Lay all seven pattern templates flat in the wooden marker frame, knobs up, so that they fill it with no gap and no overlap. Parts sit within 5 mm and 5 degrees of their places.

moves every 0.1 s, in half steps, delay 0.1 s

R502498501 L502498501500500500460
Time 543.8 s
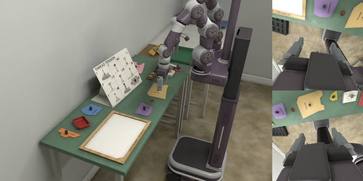C532 R565709704500600500539500592094e615607725 L541725625500600500539500592094e579611639

L497506505500500500460
L486518510500500500460
R501500502 L472538519500500500481
L455556525
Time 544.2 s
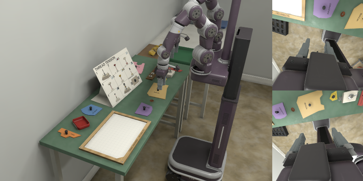C532 R566709704500600500539500592094e615607725 L539728626500600500539500592043e576612639

L445572533
L438584539
L439590541
L440592538
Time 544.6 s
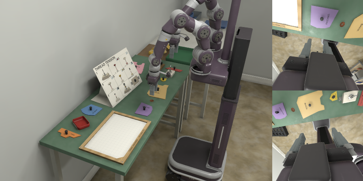C532 R565709704500600500539500592094e615607724 L526745633501600500539500592042e559623639

L447588534
L457584531
L473570522
L487554512
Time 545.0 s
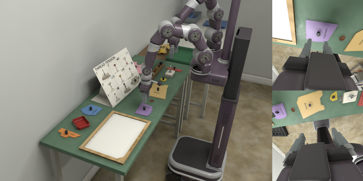C532 R565709704500600500539500592094e615607725 L516764639502600500539499592042e543640642

L495540506
L501528502
L502516501
L502508501
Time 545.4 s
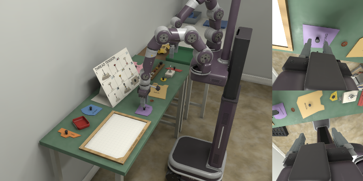C532 R565709704500600500539500592094e615607725 L514772640501600500539500592042e538649642

L502504501
L502502501
hold
hold
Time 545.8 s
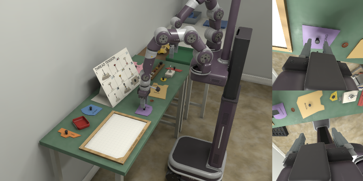C532 R565709704500600500539500592094e615607724 L514773640500600500539500592042e538650642

L502498499
hold
L502502501
L505512503
L505522503
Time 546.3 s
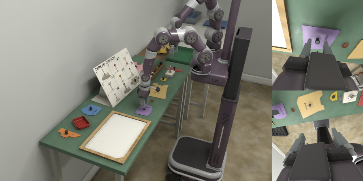C532 R565709704500600500539500592094e615607724 L514774640500600500539500592042e537651642

L504524501
L504518501
L504512501
L502506499500500500460
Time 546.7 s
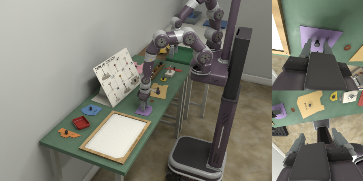C532 R565709704500600500539500592094e615607724 L515779640500600500539500592042e536655642

L502502499500500500460
L502500501501500502466
L502500501
L502496501
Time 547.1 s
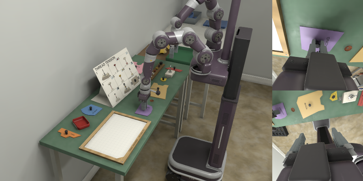C532 R565709704500600500539500592094e615607724 L515780640500600500539500592017e535656642

L502484499
L500464500
L502444499
L504434501
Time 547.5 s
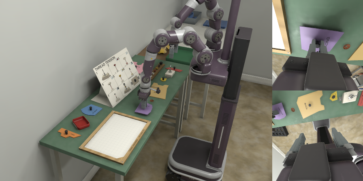C532 R565709704500600500539500592094e615607724 L515775640500600501539500592017e537653642

L504438501
L505454503499500498500
L502474501
hold
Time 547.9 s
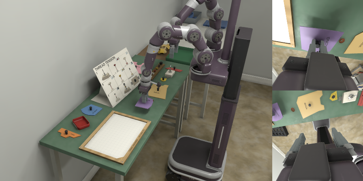C532 R565709704500600500539500592094e615607724 L515764640500600500539500592017e541643642

hold
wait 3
L505496503
L505494503
hold
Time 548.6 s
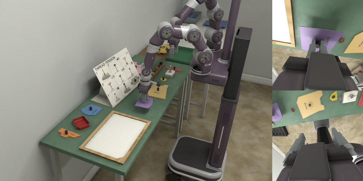C532 R565709704500600500539500592094e615607724 L515764640500600500539500592017e542642642

hold
R505500503500500500460
R507506517500504500460 L494498495500508500500
R510516535500510500466 L487498489500518500500
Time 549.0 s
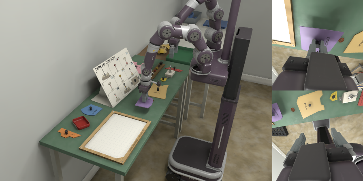C532 R565709704500600500539500592076e615607724 L515763640500600500539500592017e542642642

R513528561500518500500 L476496482498530501500
R519540586501526502500 L466494476498540501500
R523548600501532502500 L458494470500550500500
R528554604500534500500 L455496467501554502500
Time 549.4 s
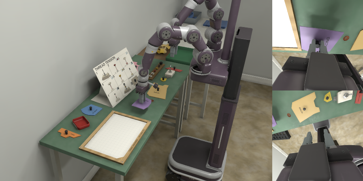C532 R567715716500600500550500586042e614608728 L510763636501600500557500582017e540643640

R529556608502534499500 L453496466499556502500
R530558610502534501500 L451496468499556502500
R528556611502536501500 L449494467500556500500
R526554611504536501500 L451494466500556500500
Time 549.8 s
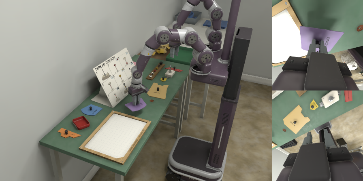C532 R572727738500600499570501571042e609611737 L499763629500600500585500552017e537647636

R526554611504534501500 L453496468499556502500
R528556613502534501500 L453498468499558502500
R530560612502534499500 L453498468499556502500
R529566608504534499500 L453498468501556502500
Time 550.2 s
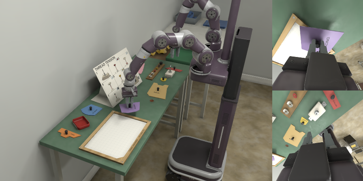C532 R577739762500600498586501551042e602618752 L489763622501600500599499512017e534653632

R527574600504534499500 L452500470501556502500
R524578591504532501500 L454504470501552502500
R519578572504526501500 L461510474499544502500
R515572552504518501500 L470518482499534502500
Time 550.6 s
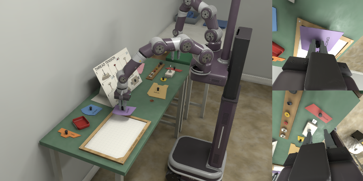C532 R582755783500600499596500529042e598631770 L478763615501600500596499472017e530662628

R509560531502512499500 L482530489499522502500
R504548515 L494540493500510500500
R502534508502502501500 L499536498
R503524503 L500526500
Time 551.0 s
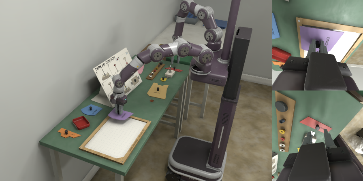C532 R583768790501600499598500519042e595643779 L474770612501600500589499455017e528672627

R502514501 L500512500
R502508499 L502506501
R502504501 L502502501
R502504501 L502502501
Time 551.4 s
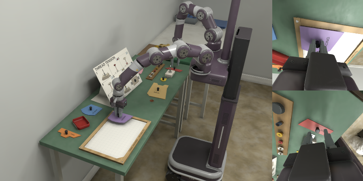C532 R583772791500600500598500519042e593646781 L473774612500600500589500455017e527675627

L502502499
R500502500 L502502499
hold
hold
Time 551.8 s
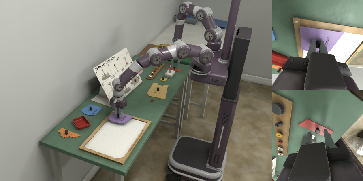C532 R583773791500600500598500519042e593647781 L473775612501600500589499455017e527677627

hold
hold
hold
R504498501
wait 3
L501498498500502500500
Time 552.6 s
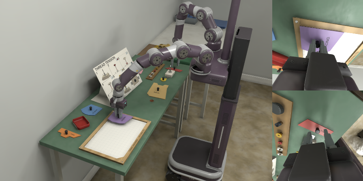C532 R583773791500600500598500519042e593647781 L473775611500600500589500455017e527677627

L500498494
L503500495501502502500
L504500499
L502504499
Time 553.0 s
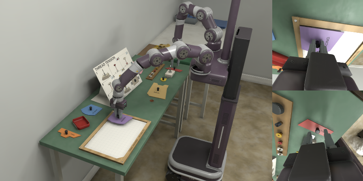C532 R583773791500600500598500519042e593647781 L473776611500600500589500454017e527677626

R502502501 L502508499
R504512501 L502510501
R504524501 L501506504
R504526501 L500500506
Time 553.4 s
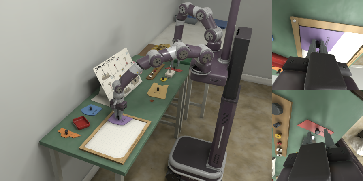C532 R583775791500600500598500519042e593648781 L473778611500600500589500454017e527679626

R504522501
R502514499
R502508499500500500460 L502498501500500500525
R502504499500500500460
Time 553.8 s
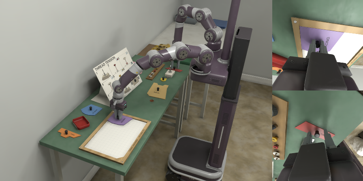C532 R584779791500600500598500519042e592653783 L473778611500600500589500454017e527679626

R502504499500500500466
R502502499
R502500499
R502486499
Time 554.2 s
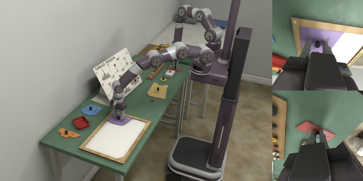C532 R584780791500600500598500519016e592653783 L473778611500600500589500454042e527680626

R502468499
R502444499
R502432501
R502438501
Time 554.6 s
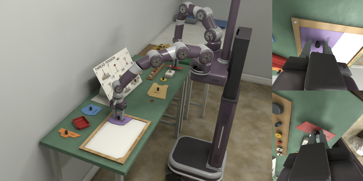C532 R584771791500600500598500519016e593647781 L473778611500600500589500454042e527680626

R502454501
R501474502
hold
hold
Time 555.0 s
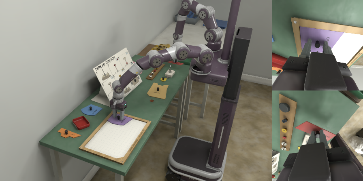C532 R583763791500600500598500519016e597639778 L473778611500600500589500454042e527680626

hold
R500484492500494500500 L502478501
R494466481500486500500 L502458501
R487446468500476500500 L504442505
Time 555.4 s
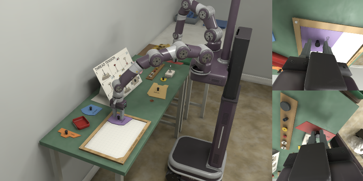C532 R583761790500600500598500522016e597638777 L473775612500600500589500454042e527678626

R478434454498466501500 L505436511
R469436436498458501500 L507446525
R462448417498452501500 L512466540
R454466399498446501500 L513482551
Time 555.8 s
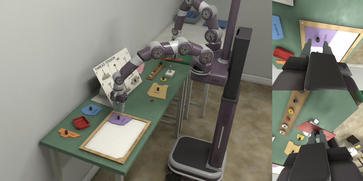C532 R578748778500600501588500547016e598627766 L474764615500600500589500454042e528667628

R450486385498442501500 L516490554
R450504379498442501500 L517496558
R452516378496442501500 L517498558
R453526382496442501500 L516498556
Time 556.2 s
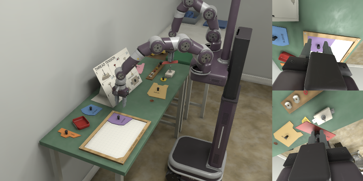C532 R567747754500600502562498578016e593624749 L476763627500600500589500454042e529661635

R454532384496444501500 L516498556
R454536384496444501500 L517498558
R452538385496444501500 L514498556500498500500
R452538383496442501500 L517500558
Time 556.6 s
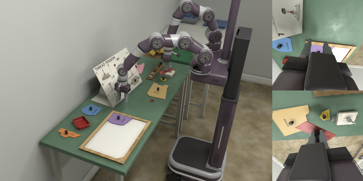C532 R557754730501600501525499597016e584630733 L479763639500600500589500454042e529658642

R452536385498444501500 L517498558
R458530398498450501500 L513496551
R465524414496458501500 L512498542
R474516439497470503500 L511498530
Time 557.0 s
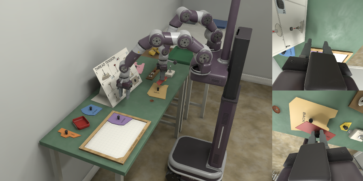C532 R548761707501600501487499599016e578640717 L481763650500600499589500455042e530656649

R484512459499480502500 L508498521
R492506479 L505498511
hold
R502498499498500501500
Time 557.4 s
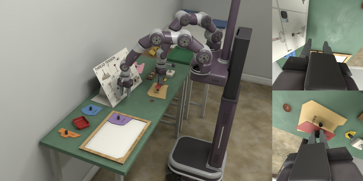C532 R545763699500600500475500597016e577645711 L482763654500600500589500455042e531656651

hold
hold
hold
B501504500
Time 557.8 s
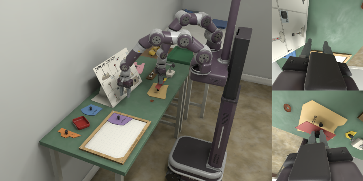C532 R545763699500600500475500597016e577645711 L482763654500600500589500455042e531656651

B503510500
B505517499
B507524499
B510532500
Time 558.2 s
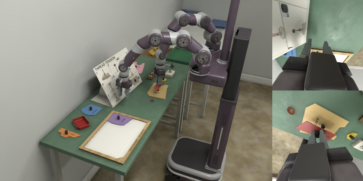C532 R542763696500600500475500597016e574645708 L479763650500600500589500455042e528656648

B512539500
B513544499
B514550498
R502498499 B516554499
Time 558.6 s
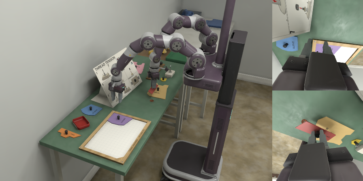C532 R530763682500600500475500597016e564645696 L467763636500600500589500454042e517656636

B518559499
B519563499
B519565498
B519567499
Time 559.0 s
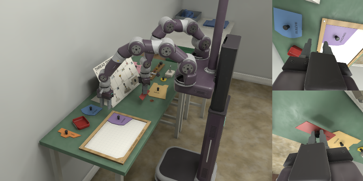C532 R513763662500600500476500597016e547645676 L450764616500600500589500454042e501656616

B520569499
B521570498
B521569498
B520568499
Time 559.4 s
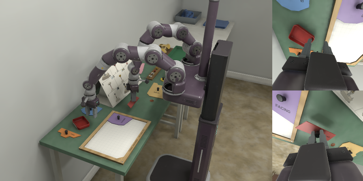C532 R493763638500600500476500597016e528645653 L430763593500600500589500454042e481656593

B519565499
B519563499
B518559499
B516555499
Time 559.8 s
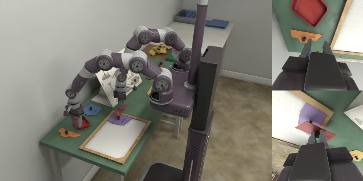C532 R475763617500600500476500597016e509645631 L411763572500600500589500453042e462656571

B515550499
B513546499
B511539499
B510533499
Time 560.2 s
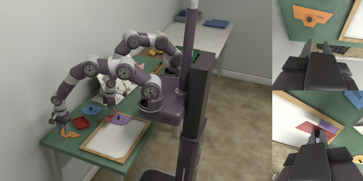C532 R460763600500600500477500597016e495645614 L397764556500600500588500453042e447656554

B508526499
B505519499
B503511500
hold
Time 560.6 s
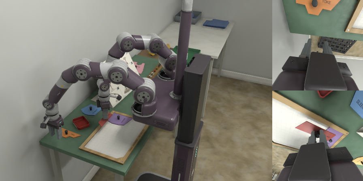C532 R454763592500600500477500597016e487645605 L390764548500600500588500453042e439656545

hold
hold
hold
hold
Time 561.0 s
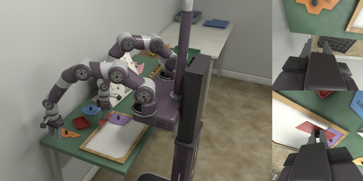C532 R454763592500600500477500597016e486645604 L390763548500600500588500453042e439656545

R496514495
R496528493
R498536492
R498536492
